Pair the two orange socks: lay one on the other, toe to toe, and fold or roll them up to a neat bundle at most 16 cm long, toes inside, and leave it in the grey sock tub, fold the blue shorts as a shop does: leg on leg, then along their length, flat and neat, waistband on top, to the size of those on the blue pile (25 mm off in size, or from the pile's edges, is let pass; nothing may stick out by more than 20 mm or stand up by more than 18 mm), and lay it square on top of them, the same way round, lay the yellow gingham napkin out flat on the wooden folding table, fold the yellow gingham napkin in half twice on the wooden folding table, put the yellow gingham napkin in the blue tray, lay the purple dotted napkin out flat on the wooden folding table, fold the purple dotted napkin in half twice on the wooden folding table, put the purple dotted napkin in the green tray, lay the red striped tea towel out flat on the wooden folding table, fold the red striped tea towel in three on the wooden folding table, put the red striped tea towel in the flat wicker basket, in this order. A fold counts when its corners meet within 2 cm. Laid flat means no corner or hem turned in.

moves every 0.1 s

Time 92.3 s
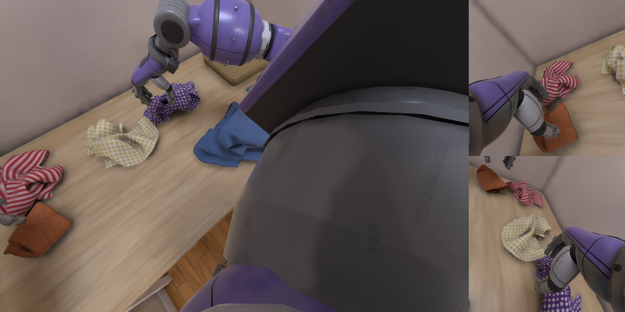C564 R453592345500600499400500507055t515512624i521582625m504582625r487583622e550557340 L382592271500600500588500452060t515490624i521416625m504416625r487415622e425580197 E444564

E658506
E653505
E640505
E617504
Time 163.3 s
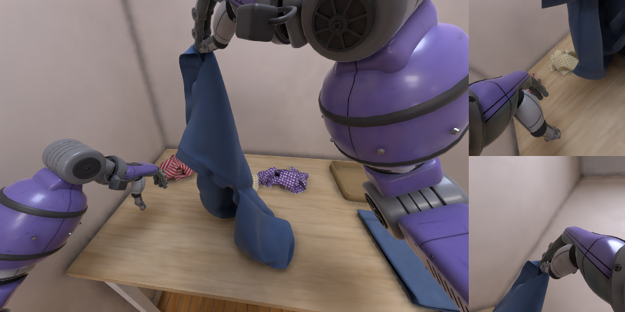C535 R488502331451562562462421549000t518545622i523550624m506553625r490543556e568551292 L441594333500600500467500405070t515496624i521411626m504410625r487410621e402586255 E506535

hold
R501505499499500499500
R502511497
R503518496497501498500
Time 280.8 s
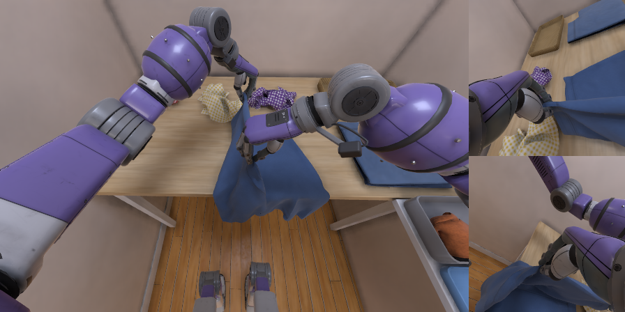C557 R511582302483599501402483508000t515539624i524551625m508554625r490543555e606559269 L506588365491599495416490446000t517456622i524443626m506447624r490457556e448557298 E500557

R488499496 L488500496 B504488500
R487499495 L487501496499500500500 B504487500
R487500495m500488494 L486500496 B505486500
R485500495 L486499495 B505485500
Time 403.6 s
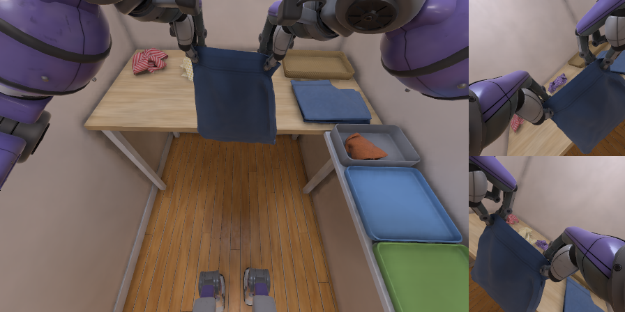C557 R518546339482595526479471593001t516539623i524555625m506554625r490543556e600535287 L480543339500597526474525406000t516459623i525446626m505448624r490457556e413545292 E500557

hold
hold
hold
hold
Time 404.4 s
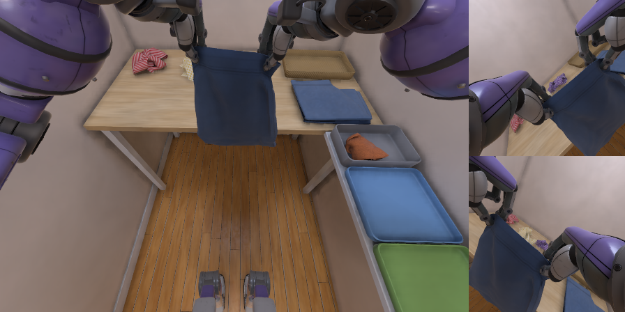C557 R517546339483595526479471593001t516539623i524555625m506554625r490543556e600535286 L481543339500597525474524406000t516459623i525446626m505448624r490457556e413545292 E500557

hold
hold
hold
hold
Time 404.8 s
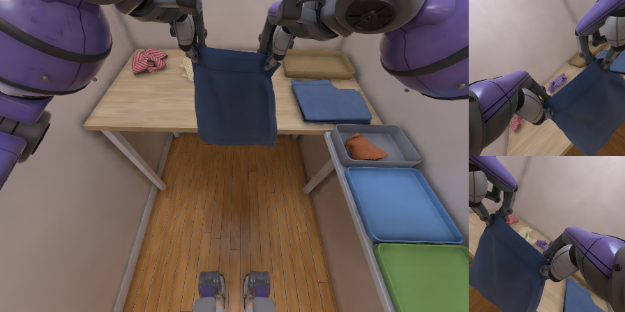C557 R517546339483595526479471593001t516539623i524555625m506554625r490543556e600535286 L481543339500597525474524406000t516459623i525446626m505448624r490457556e413545292 E500557

hold
hold
hold
hold
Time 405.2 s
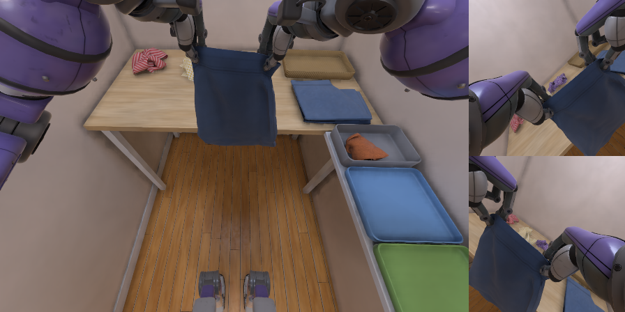C557 R517546339483595526479471593001t516539623i524555625m506554625r490543556e600535286 L481543339500597525474524406000t516459623i525446626m505448624r490457556e413545292 E500557

hold
Rt502520492
hold
R500504499 L500504499
R500512499499500500500 L500512498499500500500
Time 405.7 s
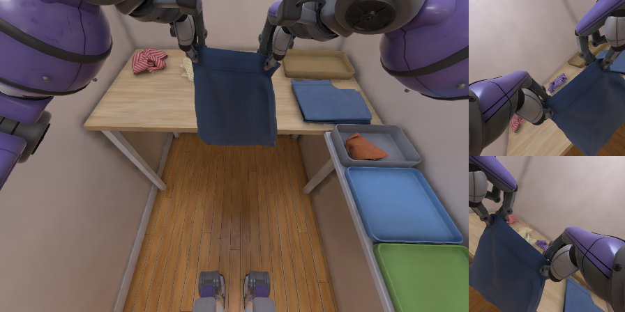C557 R517547339483595526479471593001t516539623i524555625m506554625r490543556e600536286 L481543339500597525474524406000t516459623i525446626m505448624r490457556e413545291 E500557

R501522498497500500500 L500522498497500500500
R502530497496500500500 L500530498496500500500
R501534496496499500500 L499534497496500500500
R501536496495499500500 L499536496495500500500
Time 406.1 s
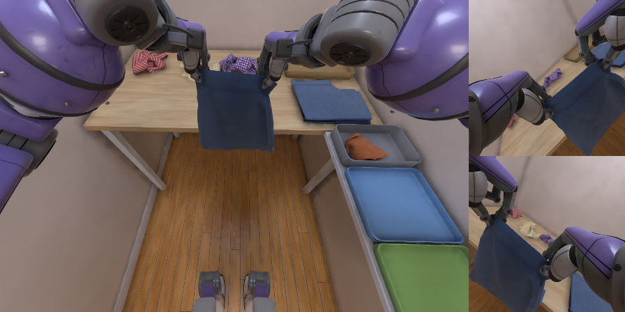C557 R518559338482596521479476595001t516539623i524555625m506554625r490543556e601541284 L481555338500598520474520405000t516459623i525446626m505448624r490457556e411551288 E500557

R501536496495500500500 L499536497495499500500
R502536497496500500500e503512493 L499537497496499500500
R502536497496500500500e503511493 L499536497496500500500
R502535498496500499500e501512493 L499535498496500500500
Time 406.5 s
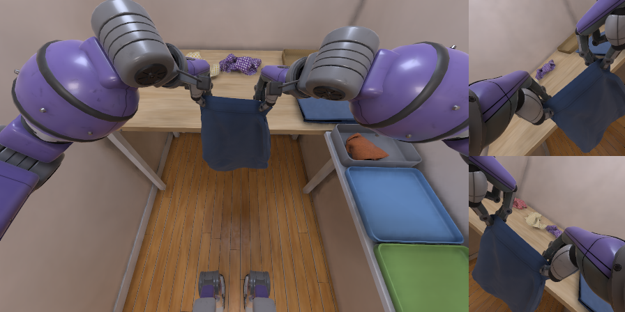C557 R518574336482597514478482596001t516539624i524555625m506554624r490543556e602547281 L481571336500599514475513404000t516459623i525446626m505448624r490457556e410559283 E500557

R501535499497500499500e499514493 L499536500497500500500
R501536500497501500500e499515494 L499537501497501500500
R501536501497501500500e499515494 L499537502497501500500
R501536501497501500500e498515494 L499536503498501500500
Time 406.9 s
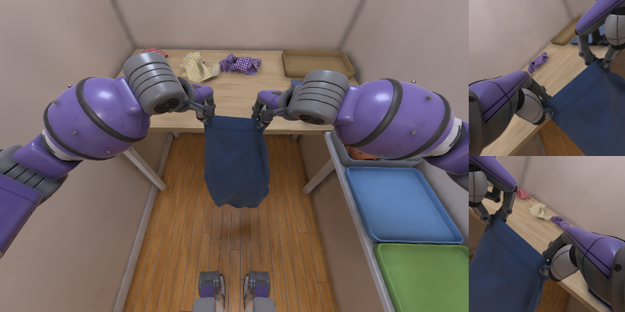C557 R518590336483598509479487597001t516538624i524555625m506554624r490543556e602554278 L481587336500600509474509404000t516459623i525446626m505448624r490457556e409565278 E500557

R501535501498501500500e497514494 L499536503498501500500
R500538501498501500500e496515495 L499538503498501500500
R500533502498501500500e496513496 L499532503498501500500
R500525501e497510497 L499524503
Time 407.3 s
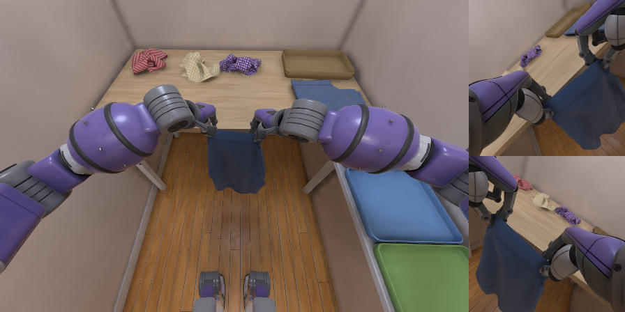C557 R518605336483598506480491598001t516538624i524555625m506554624r490543556e600560276 L481602337500600505472505404000t516459623i525446626m505448624r490457556e409570274 E500557

R501513501500501500500 L499513502
R501506501 L500506500500500500500
L499501500
hold
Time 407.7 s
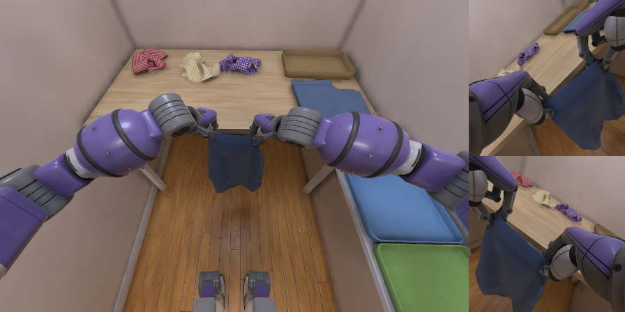C557 R518609336483598506481491598001t516538624i524555625m506554624r490543556e599562276 L481606337500600505472505404000t516459623i525446626m505448624r490457556e409571273 E500557

R500499500
hold
hold
hold
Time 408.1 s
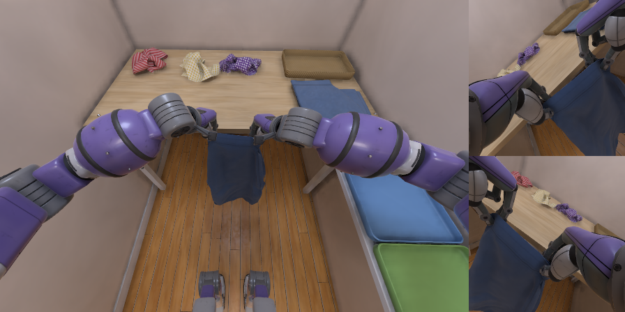C557 R518609336483598506481491598001t516538624i524555625m506554624r490543556e599562276 L481606337500600505472505404000t516459623i525446626m505448624r490457556e409571273 E500557

hold
hold
hold
hold
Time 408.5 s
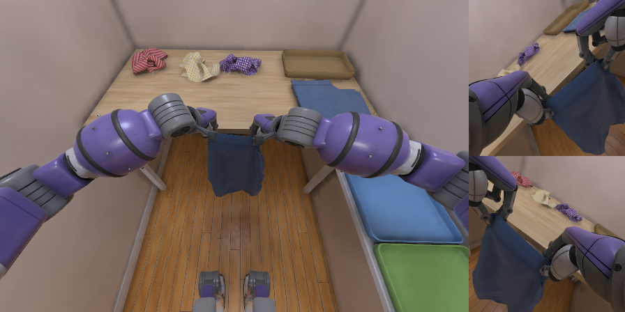C557 R518609336483598506481491598001t516538624i524555625m506554624r490543556e599562276 L481606337500600505472505404000t516459623i525446626m505448624r490457556e409571273 E500557

hold
hold
hold
hold
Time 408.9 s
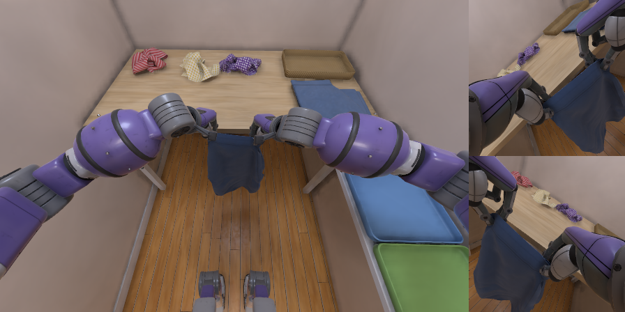C557 R518609336483598506481491598001t516538624i524555625m506554624r490543556e599562276 L481606337500600505472505404000t516459623i525446626m505448624r490457556e409571273 E500557

hold
hold
hold
hold
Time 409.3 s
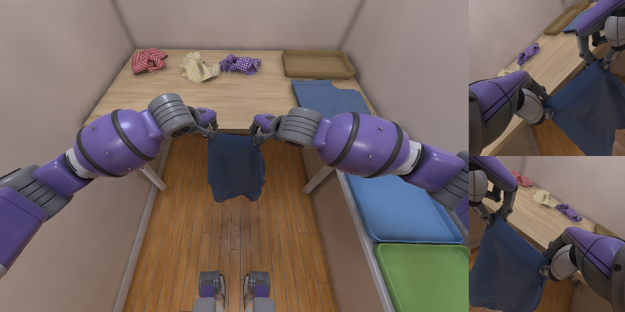C557 R518609336483598506481491598001t516538624i524555625m506554624r490543556e599562276 L481606337500600505472505404000t516459623i525446626m505448624r490457556e409571273 E500557

hold
hold
hold
hold
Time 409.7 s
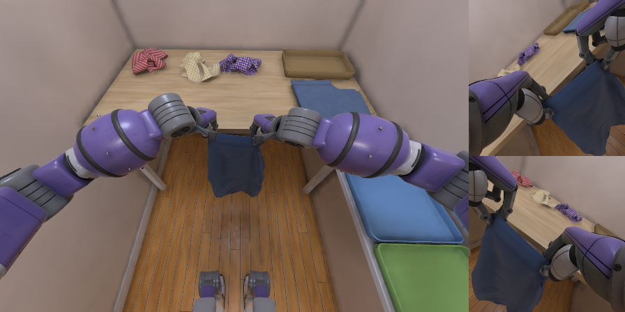C557 R518609336483598506481491598001t516538624i524555625m506554624r490543556e599562276 L481606337500600505472505404000t516459623i525446626m505448624r490457556e409571273 E500557

hold
hold
hold
hold
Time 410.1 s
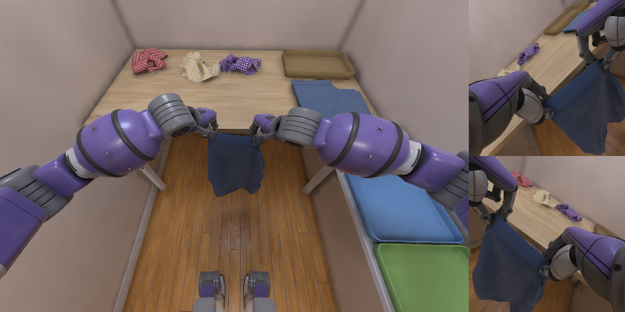C557 R518609336483598506481491598001t516538624i524555625m506554624r490543556e599562276 L481606337500600505472505404000t516459623i525446626m505448624r490457556e409571273 E500557

hold
hold
hold
hold
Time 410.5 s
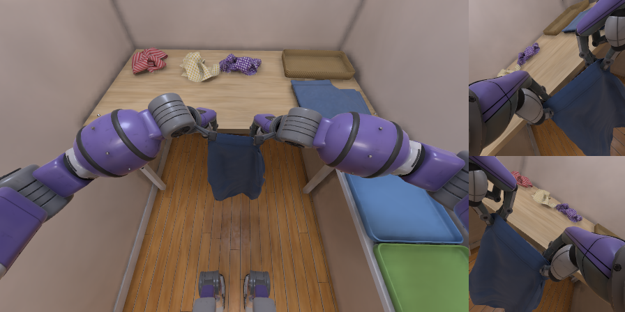C557 R518609336483598506481491598001t516538624i524555625m506554624r490543556e599562276 L481606337500600505472505404000t516459623i525446626m505448624r490457556e409571273 E500557

hold
hold
hold
R501499506 L500499506
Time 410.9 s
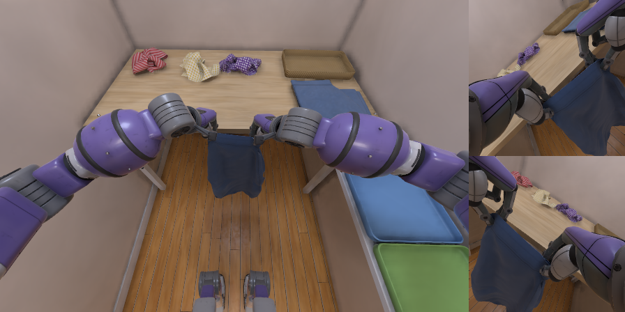C557 R518609336483598506481491598001t516538624i524555625m506554624r490543556e599562276 L481606337500600505472505404000t516459623i525446626m505448624r490457556e409571273 E500557

R502499513 L501500513
R502500521499501500500 L501500522499500500500
R502501527 L501500528499501500500
R502500530499501500500 L501500531e511492515
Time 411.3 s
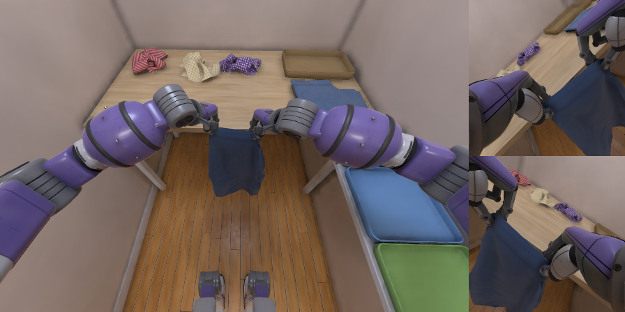C557 R518610344483598505481492598001t516538624i524555625m506554624r490543556e596561279 L481606345500600504472504404000t516459623i525446626m505448624r490457556e413570277 E500557

R502500530 L502501530
R502500530500501500500 L501502530499501500500
R502502528499502500500 L500503530499501499500
R501502528499502499500e485494515 L500503531499502498500
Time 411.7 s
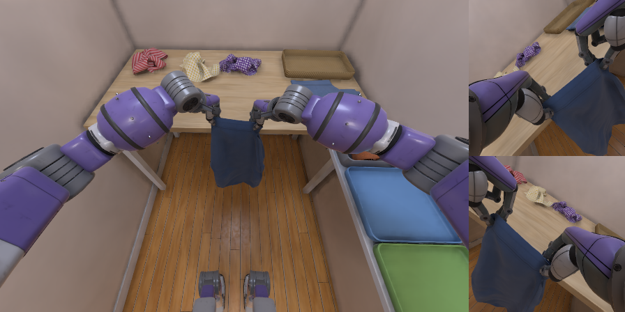C557 R519611356483599503483494598001t516538624i524555625m506554624r490543556e591561284 L482608358501600502470502404000t516459623i525446626m505448624r490457556e418568283 E500557

R500502528499502498500 L500505530499502498500
R500502527499502497500 L499505531499502498500
R500502526499502497500 L499506530499502498500
R500501522499502498500 L499504525500502498500
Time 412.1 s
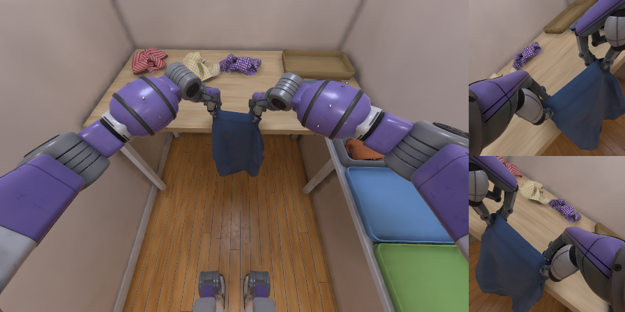C557 R519612367487599502485497599001t516538624i524555625m506554624r490543556e583559290 L482611370504600499467501405000t516459623i525446626m505448624r490457556e426566288 E500557

R501501515499502499500 L499502517500501498500
R501499508 L500500509
R501499503 L500499504
hold
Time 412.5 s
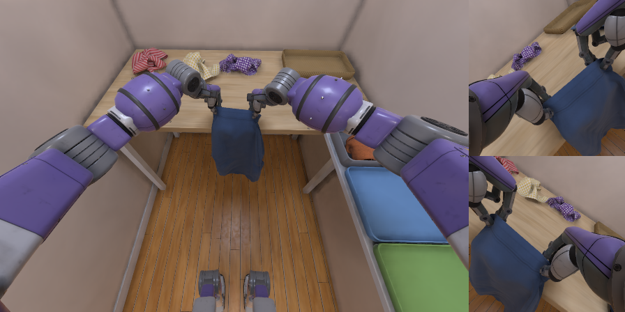C557 R519613371488599501487498599001t516538624i524555625m506554624r490543556e580558292 L482612374505600499466501406000t516459623i525446626m505448624r490457556e429565290 E500557

L499499501
hold
hold
B503500500
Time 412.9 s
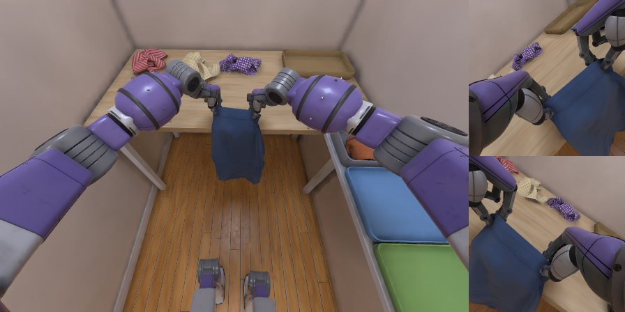C557 R519613371488599501487498599001t516538624i524555625m506554624r490543556e580558292 L482611375505600499467501406000t516459623i525446626m505448624r490457556e429565290 E500557

B511500500
B522500500
B535501500
B546501499
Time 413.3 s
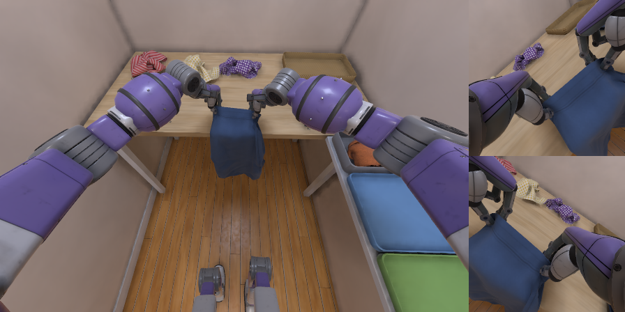C557 R519613371488599501487497599001t516538624i524555625m506554625r490543556e580558292 L482611375505600500467501406000t516459623i525446626m505448624r490457556e428565291 E500557

B554501499
B561501500
B563501500
B566501499
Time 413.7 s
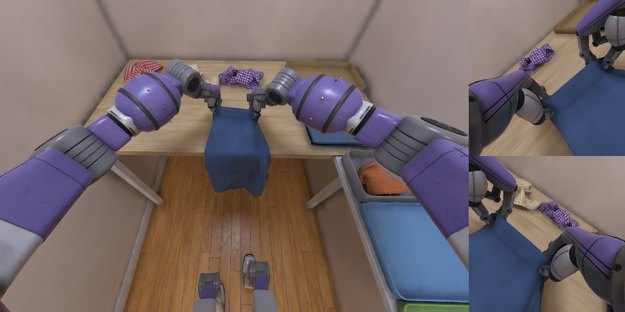C557 R519613371488599501487498599001t516538624i524555625m506554625r490543556e580558292 L482611375505600499467501406000t516459623i525446626m505448624r490457556e429565290 E500557

B564501499
B559501500
B552501500
B544500500
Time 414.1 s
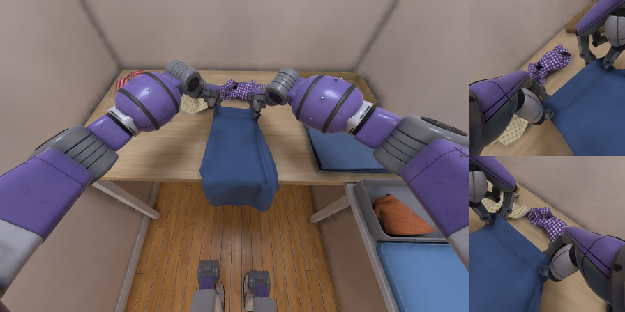C557 R519613371488599501487498599001t516538624i524555625m506554625r490543556e580558291 L482612375505600499467501406000t516459623i525446626m505448624r490457556e429565290 E500557

B533500500
B521500500
B509500499
R500498498
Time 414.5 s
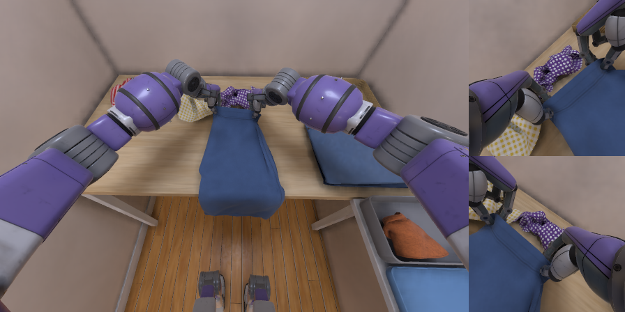C557 R519613371488599500487498599001t516538624i524555625m506554625r490543556e580558291 L482612374505600499467501406000t516459623i525446626m505448624r490457556e429564290 E500557

hold
hold
hold
hold
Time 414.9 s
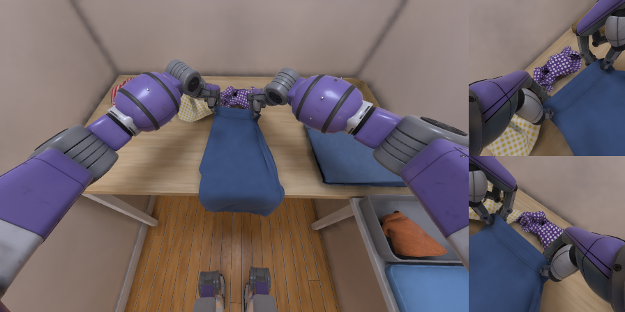C557 R519613371488599501487498599001t516538624i524555625m506554625r490543556e580558292 L482611375505600499467501406000t516459623i525446626m505448624r490457556e429565290 E500557

hold
hold
R500500500 L500500500
hold
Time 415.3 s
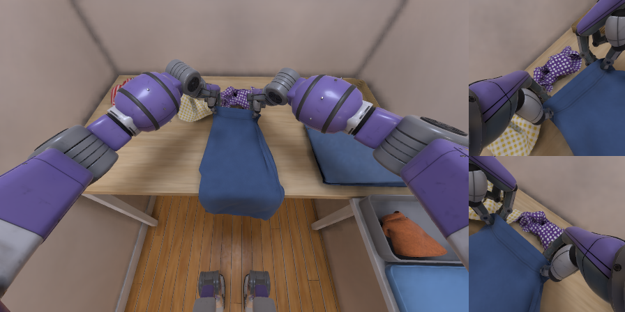C557 R519613371488599501487498599001t516538624i524555625m506554625r490543556e580558292 L482611375505600499467501406000t516459623i525446626m505448624r490457556e429565290 E500557

hold
R500502501499500500500 L500503500499500500500
R500505502497499500500 L500506501497499500500
R501508503495498499500 L500510502495499499500
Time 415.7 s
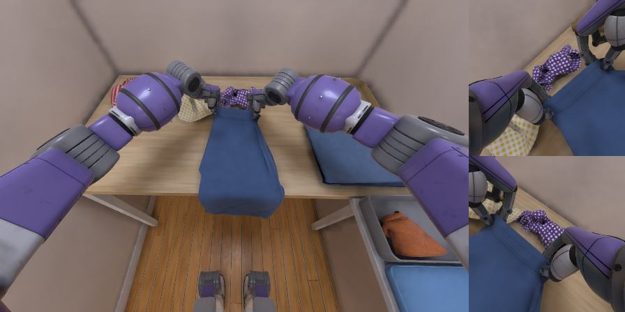C557 R519614371488599499487500599001t516538624i524555625m506554625r490543556e579558292 L482613375505600497467499406000t516459623i525446626m505448624r490457556e430565291 E500557

R501510504494498499500 L500512502493498499500
R500512504493498499500 L499514501493498499500
R501511504493498499500 L499513501493498499500
R500509503494499499500 L499511501494499500500
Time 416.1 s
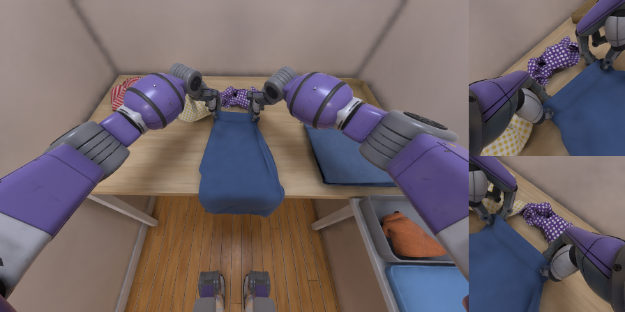C557 R519619373490599488483510598001t516538624i524555625m506554624r490543556e573558295 L482618375508599487470490405000t516459623i525446626m505448624r490457556e435564293 E500557

R501506502496499499500 L499507500496499500500
L499504499
hold
hold
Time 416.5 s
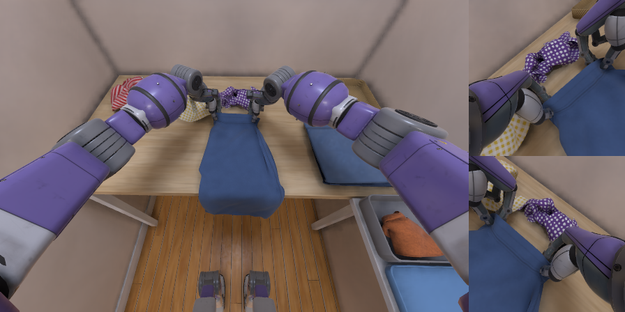C557 R519620373490598485483513598001t516538624i524555625m506554624r490543556e571558296 L482620375508598484470487405000t516459623i525446626m505448624r490457556e437564293 E500557

hold
hold
hold
hold
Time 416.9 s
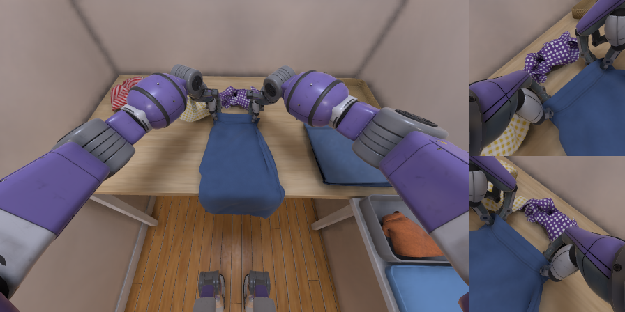C557 R519620373490598485483513598001t516538624i524555625m506554624r490543556e571558296 L482620375508598484470487405000t516459623i525446626m505448624r490457556e437564293 E500557

hold
hold
Rt502520492m499492496 Lt501483493i496511496m501507496
R500500501t501509496i499497498m500499498r500499503 L500500501t500493497i498502498m501499498r500501503
Rt500493500i500509500m500511500r500497506 Lt499509501i499490500m501488501r500501505
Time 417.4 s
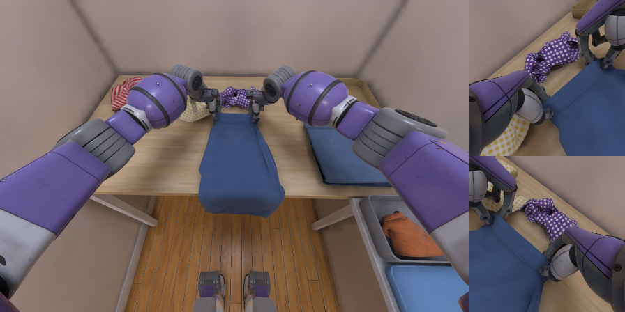C557 R519620373491598485483513598002t516538624i524556625m506555625r490542557e571558296 L482620375508598484470487405000t516459623i524445626m506447624r490457557e437563294 E500557

Rt499484501i500515501m501516501r500498508 Lt499519501i500485499m500482501r500502508
Rt499483501i500515500m500515501r500499506 Lt499521502i500484500m500484501r500502507
Ri500508500m500508501r500500504 Lt500512501i500491500m500492500
Rt500497500i500502500m500502500 L500500500t500503500
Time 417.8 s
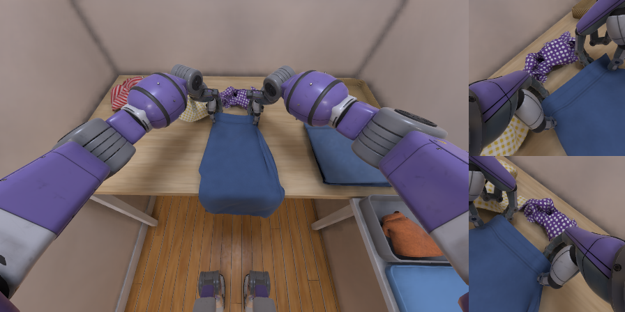C557 R519620373491598485483513598034t515522624i524572625m506572625r490540565e571558296 L482620375508598484470487405035t515478624i524428625m506428625r490460565e437563294 E500557

R500500500
hold
L500500501
R500499501 L500499502
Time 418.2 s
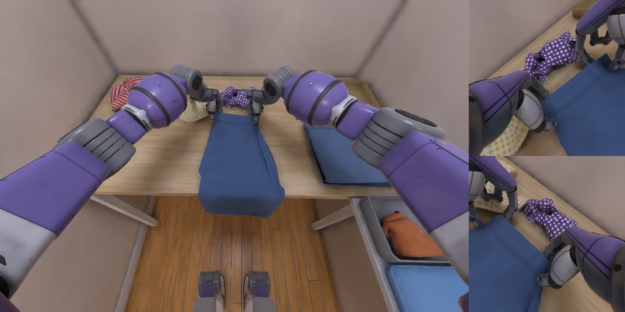C557 R519620373491598485483513598034t515522624i524571626m506571625r490540566e571558296 L482620375508598484470487405035t515478624i524428625m506428625r490460566e437563294 E500557

R500499502
R500499502 L500499502
hold
R500499501
